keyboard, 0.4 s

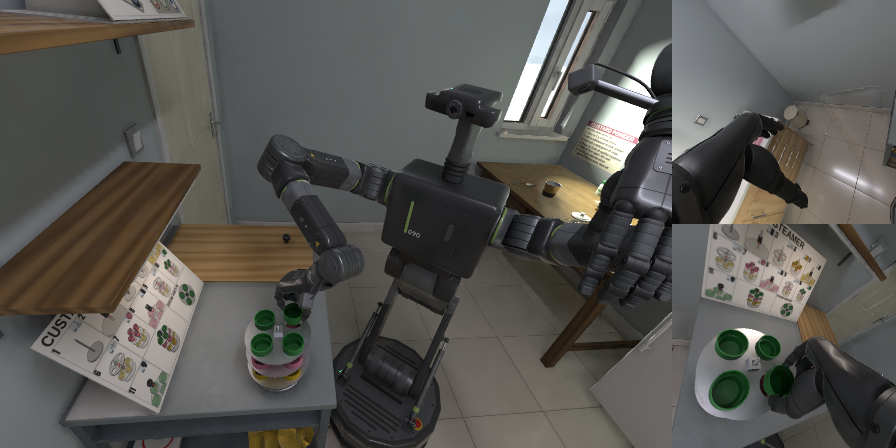R -52 601 498, 0 100 0, -89 0 46, 29, tips 15 16 125, 15 74 126, 7 45 63, -10 42 56, -22 42 51. L 318 204 271, 0 100 0, 56 0 83, 96, tips 15 12 123, 21 -106 124, 4 -106 125, -13 -107 122, -28 -104 102. Base. Camera 783, 5 56 83, 100 -9 0

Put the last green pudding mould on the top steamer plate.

R> a1 f18 x15 thumb 0 -2 0 index 0 3 1 ring 0 2 -2
